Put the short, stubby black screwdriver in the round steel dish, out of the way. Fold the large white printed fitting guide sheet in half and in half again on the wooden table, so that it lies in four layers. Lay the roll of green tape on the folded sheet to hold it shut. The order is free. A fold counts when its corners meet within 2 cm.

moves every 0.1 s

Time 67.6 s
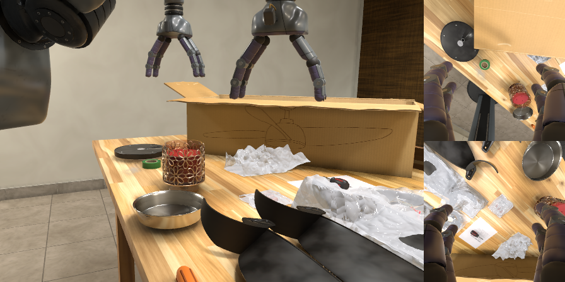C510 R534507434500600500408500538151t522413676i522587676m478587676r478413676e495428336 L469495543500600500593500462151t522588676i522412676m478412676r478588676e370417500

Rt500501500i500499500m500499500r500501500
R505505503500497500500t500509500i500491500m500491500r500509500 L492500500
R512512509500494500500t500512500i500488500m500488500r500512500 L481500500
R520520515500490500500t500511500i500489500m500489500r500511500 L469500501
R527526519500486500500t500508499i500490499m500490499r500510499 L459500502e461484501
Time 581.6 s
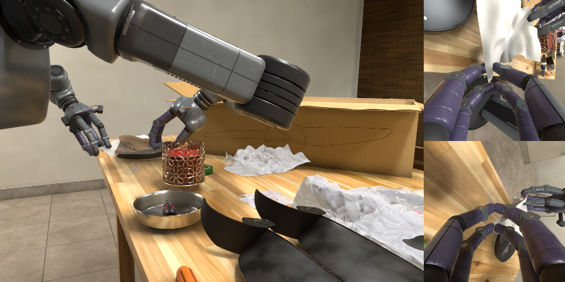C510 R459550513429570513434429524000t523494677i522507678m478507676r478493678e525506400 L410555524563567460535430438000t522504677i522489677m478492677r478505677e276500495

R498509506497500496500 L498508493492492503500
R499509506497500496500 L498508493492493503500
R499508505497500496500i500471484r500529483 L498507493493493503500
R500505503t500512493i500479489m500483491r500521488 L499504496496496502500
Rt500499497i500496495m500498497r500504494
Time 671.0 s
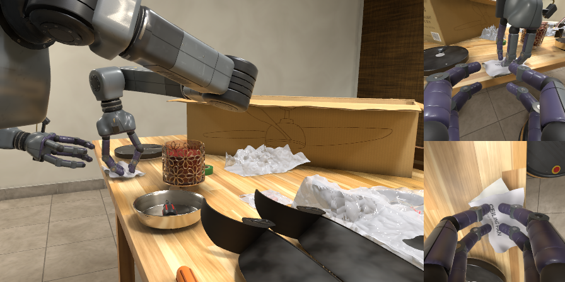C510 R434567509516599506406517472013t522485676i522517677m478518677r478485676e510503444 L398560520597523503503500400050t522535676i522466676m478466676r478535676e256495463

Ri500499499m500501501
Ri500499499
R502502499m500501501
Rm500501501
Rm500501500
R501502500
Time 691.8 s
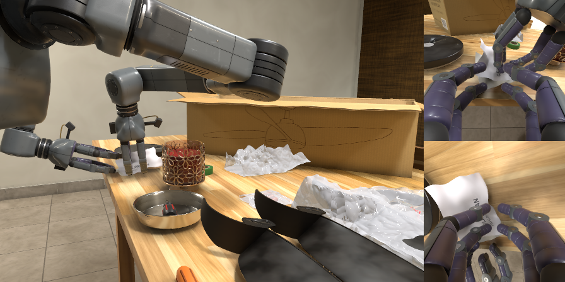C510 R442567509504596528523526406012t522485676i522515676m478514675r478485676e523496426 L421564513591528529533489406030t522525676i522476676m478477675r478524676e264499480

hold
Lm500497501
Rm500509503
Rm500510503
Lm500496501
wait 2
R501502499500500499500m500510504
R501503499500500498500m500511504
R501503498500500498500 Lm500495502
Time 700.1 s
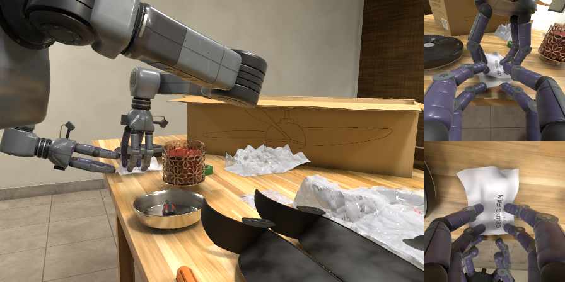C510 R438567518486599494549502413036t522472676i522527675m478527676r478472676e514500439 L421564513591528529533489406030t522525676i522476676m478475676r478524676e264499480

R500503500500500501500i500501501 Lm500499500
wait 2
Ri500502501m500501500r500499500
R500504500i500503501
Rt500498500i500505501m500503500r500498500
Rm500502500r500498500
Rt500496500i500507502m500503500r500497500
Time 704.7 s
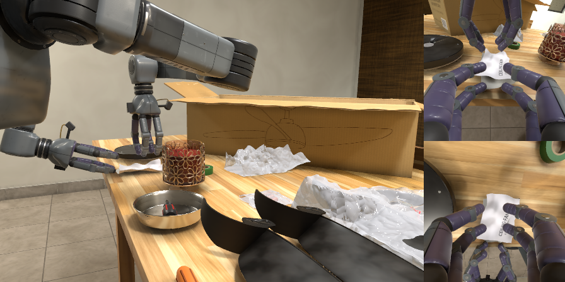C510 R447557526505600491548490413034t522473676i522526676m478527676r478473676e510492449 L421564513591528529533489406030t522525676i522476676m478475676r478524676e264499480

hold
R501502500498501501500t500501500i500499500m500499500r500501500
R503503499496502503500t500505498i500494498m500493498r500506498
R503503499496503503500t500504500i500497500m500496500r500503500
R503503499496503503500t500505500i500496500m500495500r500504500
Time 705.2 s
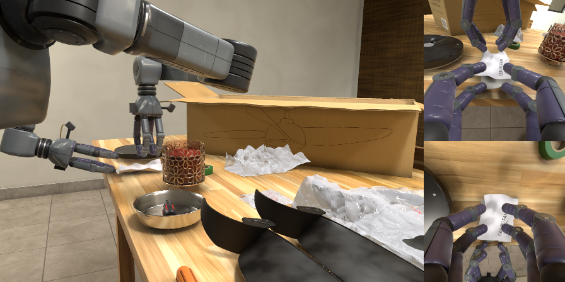C510 R448558525501599486546487412027t522477676i522523675m478523675r478476675e510493449 L421564513591528529533489406030t522525676i522476676m478476676r478524676e264499480

R503503499496503503500t500503501i500497501m500497501r500503501
R504503499496503503500t500505500i500496500m500496500r500504500
R504503499496504503500t500505500i500496500m500495500r500505500
R503503499496503503500t500505500i500495500m500495500r500505500
R501505500r500504500 Lm500497501
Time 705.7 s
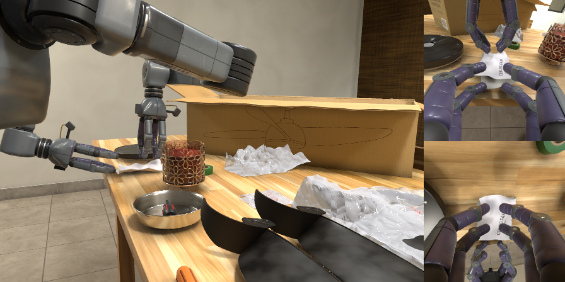C510 R450560525494598479541483411015t522484676i522518676m478517676r478482676e509495449 L421564513591528529533489406030t522525676i522476676m478475676r478524676e264499480

R500506500t500505498i500493498m500493498r500507498
R500507500t499500500i500498500m500499500r500502500
R500507500500501500500t500499500
R500507500t500498501
R500507500
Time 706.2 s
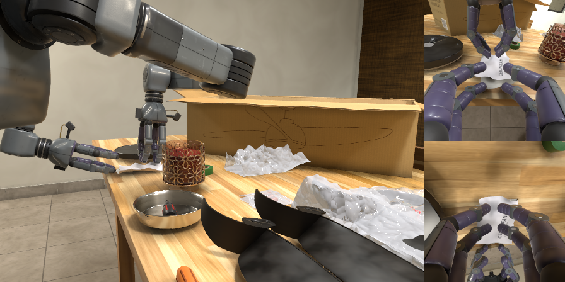C510 R450564525494598479541483410011t522485676i522515676m478515676r478485676e509496448 L421564513591528529533489406030t522525676i522476676m478475676r478524676e264499480

R499507501
R499507501
R500507500
R500507500
R498504499
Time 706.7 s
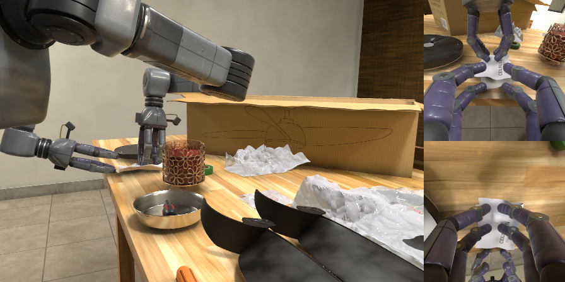C510 R449567525494598479541483410011t522485676i522515676m478515676r478485676e508498448 L421564513591528529533489406030t522525676i522476676m478475676r478524676e264499480

R497502499
R497502499
R497502499t500498501
R496502498
R496502498t499497501i500501500
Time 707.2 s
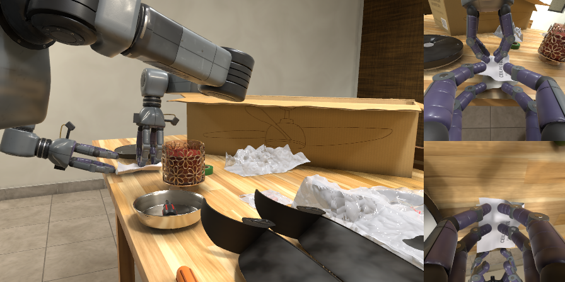C510 R448567524494598479541483410010t523486675i522515676m478515676r478485676e508498449 L421564513591528529533489406030t522525676i522476676m478475676r478524676e264499480

R496502499
R496502499
Rt500496501
hold
Rt500496502i500501501 Lr500501500
hold
Lm500498501
hold
Rt500495502
hold
L499502500
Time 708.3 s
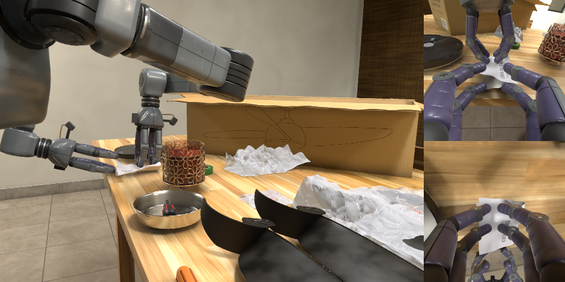C510 R447567524495598479541483410010t522486676i522515676m478515676r478485676e508498449 L421564513591528529533489406030t522525676i522476676m478475676r478525676e264499480

L498498500
Rt500494502i500502500 L498493499r500501501
L497491498m500499500
Ri500501500 L496492497500502500500m500501499r500500501
Ri500499500 L495493497r500499499
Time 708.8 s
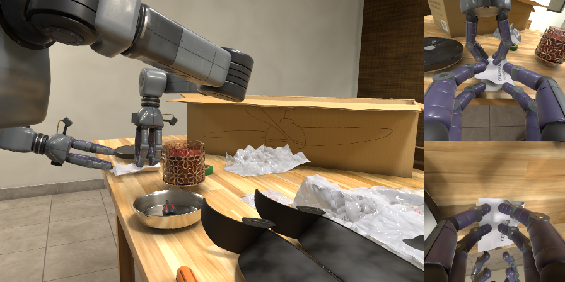C510 R447567524495598479541483410012t522485676i522517676m478515676r478485676e508498449 L419561512592529528532489406030t522525676i522476676m478474676r478525677e263495480

Ri500499500 L495493498500503499500r500499499
R499502499501500498500t499494502 L494492498500505499500m500501500
R499503499502500496500 L492492499500506500500
R498503499502499495500 L492491499500506500500
R498503500502499494500 L493493499500506500500
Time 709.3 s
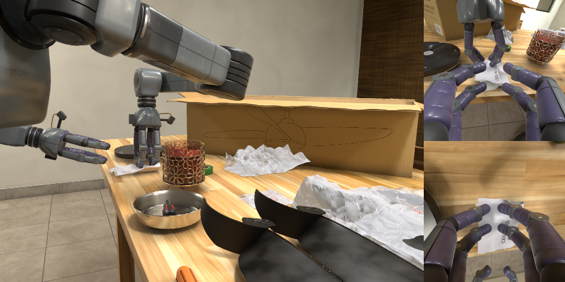C510 R446567524501598483540484410012t521484676i522516676m478515676r478485676e508497449 L415556510594528519523489403030t522525676i522476676m478476676r478524676e260487478

R498503500502500494500t500495502 L496496499500504500500
R499503499502500495500r500499500
Rt501495502
hold
hold
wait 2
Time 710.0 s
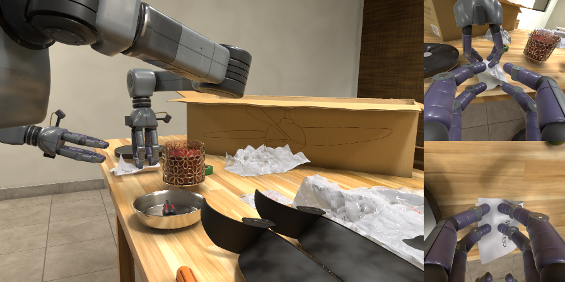C510 R446568524507599485539484409013t522484676i522515676m478515676r478484676e507496450 L414555510595528517520489403030t522525676i522476676m478476676r478524676e259486477

L502500501501503500500t500499500r500499500
L503500501502506500500t501500500m500501500r500501500
Rt501496502 L504501502502506500500t500497499i500504499m500506498r500495499
L504501503502506500500t500499500i500502500m500502500r500498500
Rr500500501 L504500503502506500500t500497499i500504499m500505499r500495499
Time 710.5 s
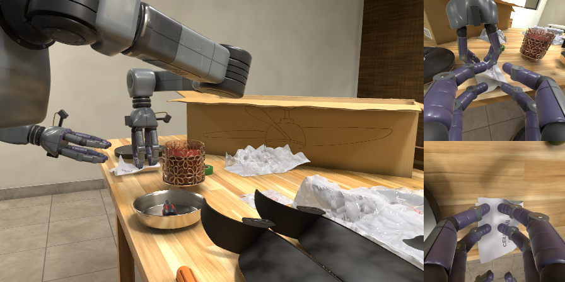C510 R446567524507599485539484409013t522484676i522515676m478515676r478484676e507496450 L416555511596528509511492401026t522523675i522478675m478479675r478522675e260488478

Rt500497501 L504501502502506500500t500499501i500500501m500499501r500500501
L504501502502506499500t500498499i500503499m500504499r500496499
L503500502502506499500t500501501i500499501m500498501r500501501
L502500502501504500500t500501500
Lt500501501
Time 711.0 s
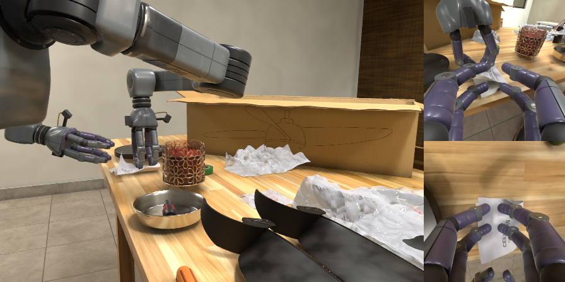C510 R446568524507599485539484409012t522484676i522515676m478515676r478485676e507496450 L418555511596527500501495400025t522522676i522478676m478479676r478521676e262492479

hold
Rr500500499 Lr500501500
hold
Rt500497501
hold
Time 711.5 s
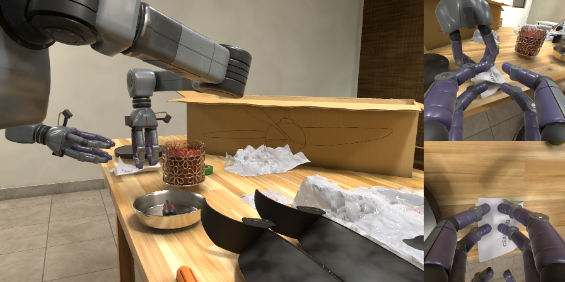C510 R446568524507599485539484409012t522484676i522515676m478515676r478485675e507496450 L418555511596527500501495400025t522522676i522478676m478478676r478522676e262492479

hold
hold
Rr500500501 L501501500497493500500t500499500i500501500m500501500r500499500
Rt500498501 L502502500495486500500
L502501500494484499500t500496498i500506498m500507498r500494498
L502501500494484498500t500499500i500501500m500502500r500499500
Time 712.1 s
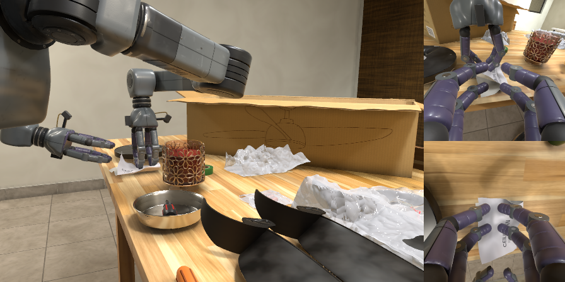C510 R446568524507599485539484409012t522484676i522515676m478515676r478485676e507496450 L418556512595526516520487403020t522520675i522481675m478482675r478519675e262490480

L501503501494484499500t500496499i500505498m500505498r500495498
Rr500499500 L500503501494484499500t500500501i500500501m500499501r500500501
L500503500494484498500t500498499i500504499m500504499r500496499
L500503499494485498500t500500501i500499501m500499501r500501501
L501502501496488499500t500497499i500503499m500503499r500497499
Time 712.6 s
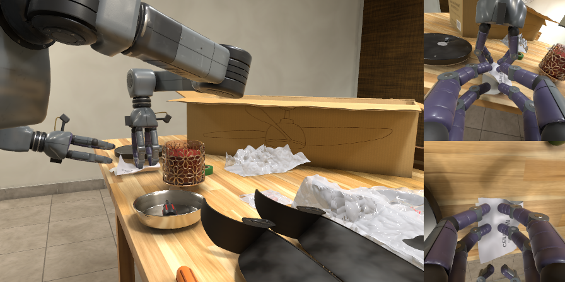C510 R446568524507599485539484409012t522484676i522515676m478515676r478484676e507496450 L418558513588527540546476415016t522518676i522483675m478484675r478517675e263493481

L501501501498492499500t500501501i500498501m500498501r500502501
L501501500498494499500t500500501i500499501r500501501
Rr500499500 L501500499498495499500t500501501e501511494
Rt500498500 L501501499498495499500e499517486
L500501500498494499500t500499500i500501500r500499500e498521480
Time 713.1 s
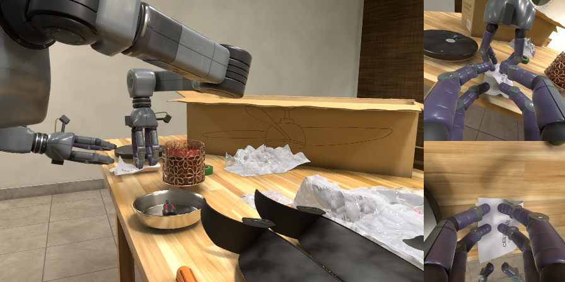C510 R446568524507599485539484409012t522484676i522515676m478515676r478484676e507496450 L419558513583527549555472422017t522518676i522482676m478482676r478518676e264499478

L500501501498493498500e499524476
L500501501499493498500e500526472
L500501501498493499500e501526470
L499502501498492498500m500501500e503527468
L499502501497489497500e507535455
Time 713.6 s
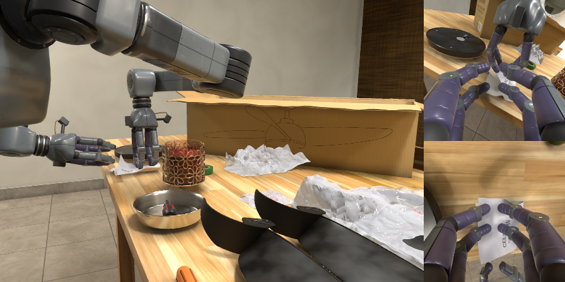C510 R446568524506599485539484409012t522484675i522515676m478515676r478484676e507496450 L418559514576526559565467431015t522517676i522483676m478482676r478517676e264513463

Rt500498501 L500502501496487497500e513541442
L502502501497490498500
L506502503
Rt500499501 L510501505
L510501504
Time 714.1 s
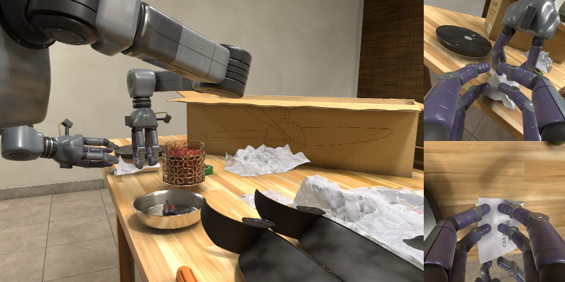C510 R446568524507599485539484409012t522484676i522515676m478515676r478484676e507496450 L421560516570527567571463441015t522517676i522483676m478483676r478517676e270527448

L510500503
L509501503
Rt500499501 L506503502502501502500
R500502500r500501500 L503504500505502504500
L502504499506502506500e502502500
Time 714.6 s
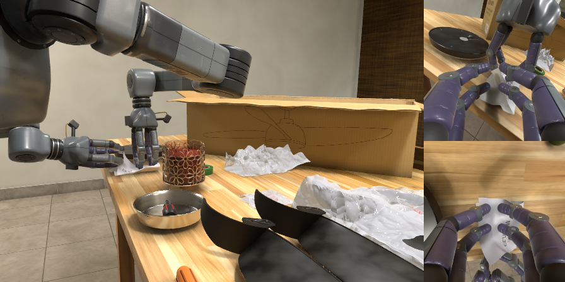C510 R446568524507599485539484409011t522485676i522515676m478515676r478485676e507496451 L424561517570526567572469437015t522517676i522483676m478483676r478517676e273530450

L501505498506502506500
L501505498506502506500
Rt500498501r500499500 L501505499506503506500
L501505499507503506500
L501505499507502506500
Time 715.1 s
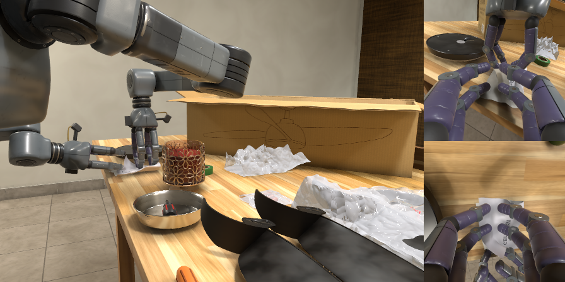C510 R446568524507599485539484409011t522485676i522515676m478515676r478485675e507496451 L424564516570526567571486431015t522517676i522483676m478483676r478517676e274530451

L502505498506502506500
Rr500498501 L502505498505502506500
L501504499504502504500
Rt500498501
Rr500497501
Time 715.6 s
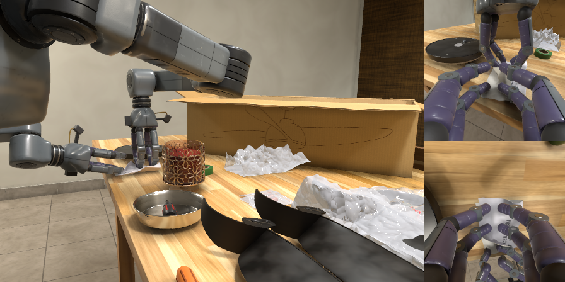C510 R446568524507599485539484409012t522485676i522515676m478515676r478485676e507496451 L425565515570526567570496429015t522517676i522483676m478483676r478516676e274530452

hold
hold
L500502500499501500500t500501500i500499500m500499500r500503501
L500502499499503500500t500502500i500498500m500497500r500504501
L500503499500504500500r500505501
Rt500497500 L500503499500504501500t500502500i500497500m500495500r500506501
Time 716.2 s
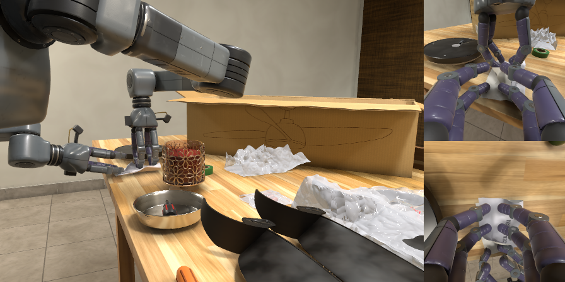C510 R446568524507599485539484409012t522485676i522515676m478515676r478485676e507496451 L425565515572526564567497426019t522519676i522481676m478482675r478517676e273529454

L500502498500505501500i500498500r500507501
L500502498500505500500t500503500i500497500m500494501r500508501
R501502500i500501500 L500503499499504500500m500494501r500508501
Rt500498501 L500503499499504500500i500499500r500508501
Lr500507501
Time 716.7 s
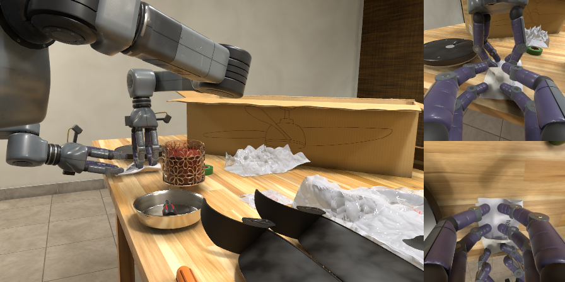C510 R446568524507599485539484409012t522484676i522515676m478515676r478485676e507496451 L425565514577526558561497421025t522522676i522478676m478479675r478521676e271525459

Rr500497501 Lr500507501
Lm500496501
Rt500499501 Lr500505501
hold
Lr500504501
Lm500496502r500503501
hold
Lt500498500i500502500m500501501r500499501
L499502501499501500500t500495499i500505499m500504499r500496499
L498502502499502500500t500491497i500512496m500511496r500489496
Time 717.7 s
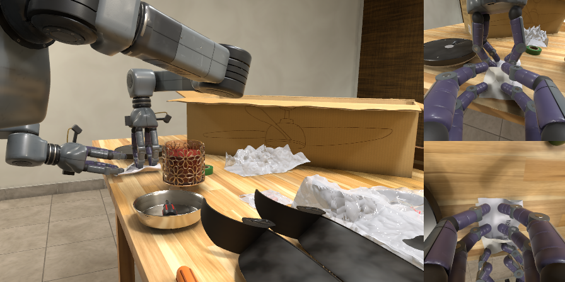C510 R446568524507599485539484409012t522484676i522516676m478515676r478484676e507496451 L425565514578526557560497420021t522520676i522480676m478478676r478522676e270524460

L498503503499502500500t500485494i500520492m500520492r500480492
L498502502499502500500t500487494i500519492m500520492r500480492
L498502502499502499500t500486495i500519492m500522491r500480492
L498502502498503499500t500492497i500511496m500512495r500490497
L498501501497505499500t500508504i500489505m500489506r500512507
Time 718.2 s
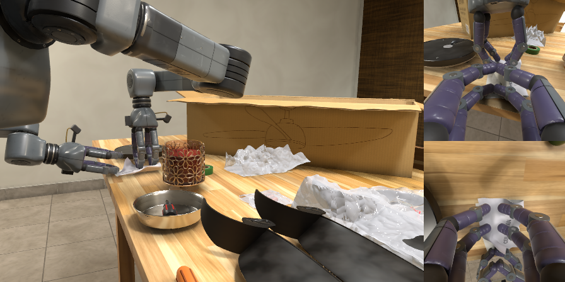C510 R446568524507599485539484409012t522484676i522516676m478515676r478483676e507496451 L424565515580526554556496418000t522509672i522494671m478493671r478507671e268520463

Ri500499500r500499501 L499501500497507498500t500510504i500487505m500485507r500514507
L499501500497509498500t500509503i500488504m500483506r500515506e495479522
L498501501496510499500t500505501i500493502m500483505r500507501
Ri500500501 L498502503496510499500m500486503e497477523
Ri500501500 L498502502496509498500t500502500i500497500m500487502r500502499
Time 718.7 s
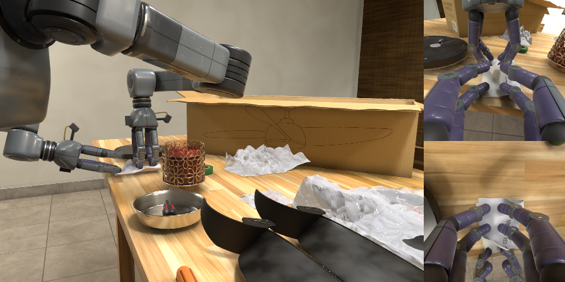C510 R446568524506599485539484409011t522485676i522515676m478515676r478483676e507496451 L424564514589526538542489410018t522519676i522482676m478481676r478520677e266509473

Rr500499500 L498501502496509499500m500488502e500480519
Rr500501500 L498502502496509499500r500500499
Rt501499501r500501500 L498502503497506499500r500499500
L499503502498502500500m500493501r500499500
Lm500495501
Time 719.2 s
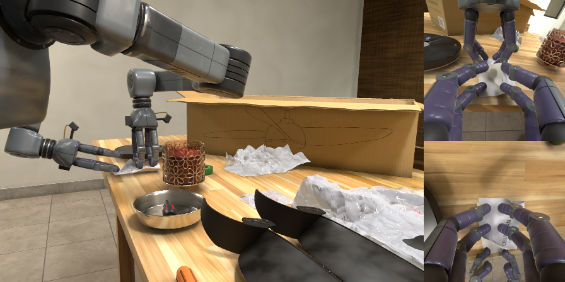C510 R446568524506599485539484409012t522485676i522516676m478515676r478484676e507496451 L424564514593526526531484406021t522520676i522480676m478476677r478521676e266503479

Rt500498501
Lm500496501
Rt500497500r500501499 L499503501m500497501
hold
Lm500498501
Lt500501500i500499500r500501500
L500501498501498501500t500503500i500497500m500495501r500503500
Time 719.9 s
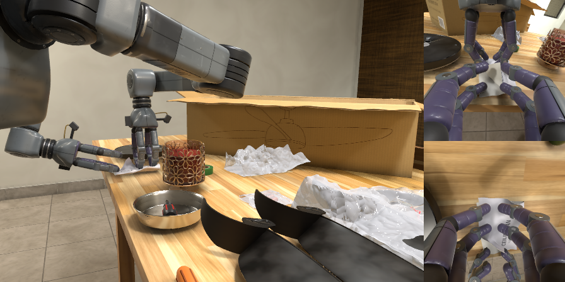C510 R446568524507599485539484409012t522485675i522516676m478515676r478485675e507496451 L424564514593526527531485406022t522521676i522479676m478477677r478521676e266502480

L499499495505496502500t500501500i500499500m500497501r500501500e499500498
L499496493507495502500t500505500i500495500m500492500r500505500
Rt499497502 L499493492508494503500t500501500i500499500m500498500r500501500
L502493494507494503500t500506500i500494500m500497499r500506500
L506496499505494502500t500501500i500499500m500504499r500501500
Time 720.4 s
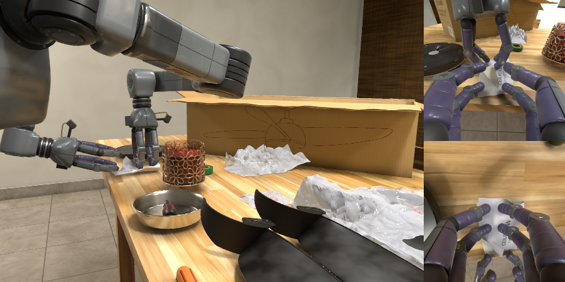C510 R446568524507599485539484409012t522485676i522516676m478515676r478485675e507496451 L424561511588527539541498409032t522526676i522474676m478471677r478526676e265503478

L508498502505494501500t500506500i500494500m500498499r500506500
L508499502504494501500t500501500i500499500m500502499r500501500
L507498502504494501500t500506500i500494500m500495500r500506500
L507498502504494501500m500496500
L507499503503495501500
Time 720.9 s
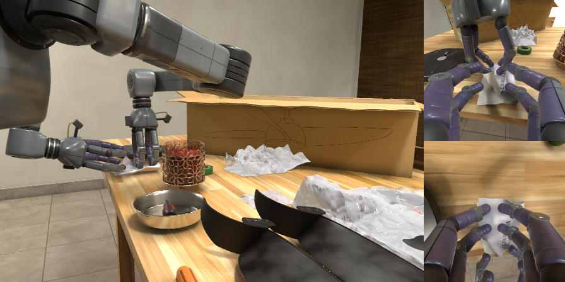C510 R446568524507599485539484409012t522485676i522516676m478515676r478485675e507496451 L428561513583525550551506414045t522532676i522469676m478469676r478532676e269512477

L505501505503497501500
Rt501496501 L504502506502498500500
L504502506501498500500
L505501506501498500500
L505501507502498500500
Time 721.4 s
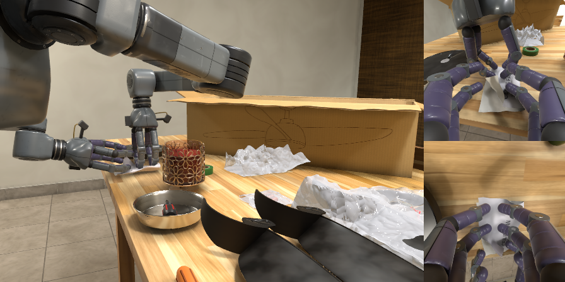C510 R446568524507599485539484409012t522484676i522516676m478515676r478485675e507496451 L430561517580523555554510416046t522533676i522468676m478467676r478533676e273517477

L503502505
L501501502
hold
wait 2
L498501502
Rt499497502 L496501504500501501500
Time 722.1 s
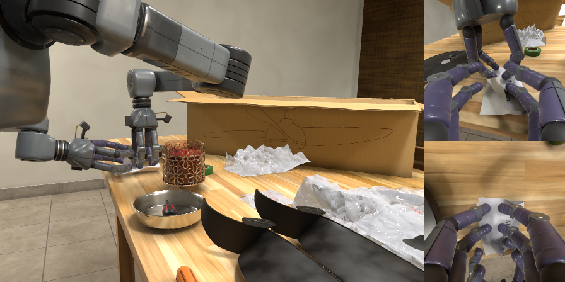C510 R446568524507599485539484409012t522484676i522516676m478515676r478485675e507496451 L430562518580523555555510417046t522533676i522468676m478467676r478533676e273518477

L496501504
L496501505
L496502505499501500500
L496502505
L496501505500501501500
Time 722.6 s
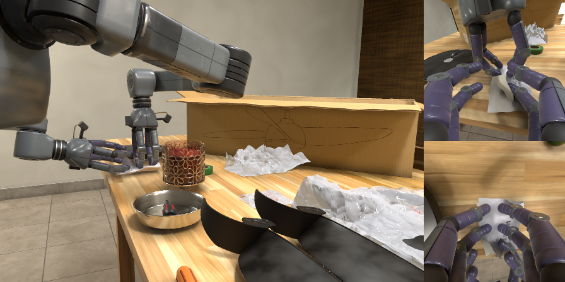C510 R446568524507599485539484409012t522485676i522516676m478515676r478485675e507496451 L428562520581524554553510416046t522533676i522468676m478467676r478533676e272515478

L495501505
Rt500496501 L496501505500501500500
L496502504t500499500m500501500r500499500
L495501504500501501500
L494500503i500501500
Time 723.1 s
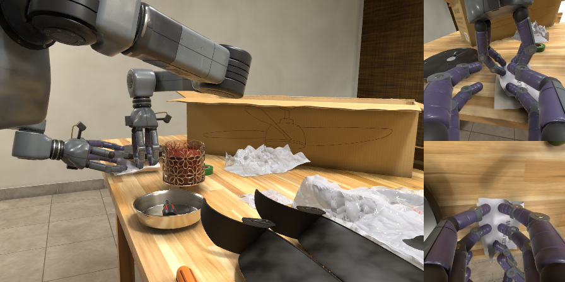C510 R446568524507599485539484409012t522485676i522516676m478515676r478485675e507496451 L425563523581525552551511415046t522532676i522468676m478468676r478533676e270512479

Rt501497501 L495500503499502500500t500499500r500498500
L495501502m500501500
L494500503500501500500i500501500
L494500502500501501500t500499500m500501500r500498500
L494501502500502501500i500501500m500501500r500499500
